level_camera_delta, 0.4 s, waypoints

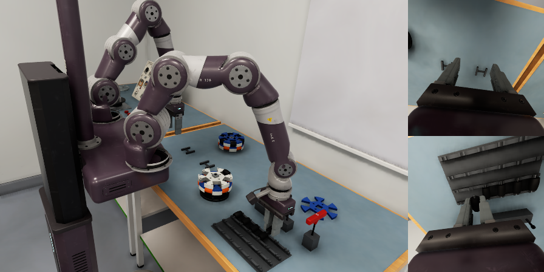R 230 603 688, 0 100 0, -56 0 83, 20. L -115 506 1200, 0 100 0, -57 0 82, 70. Base. Camera 669, 2 41 91, 100 -4 0

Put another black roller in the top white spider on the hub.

R441445613499520500480 L500500501
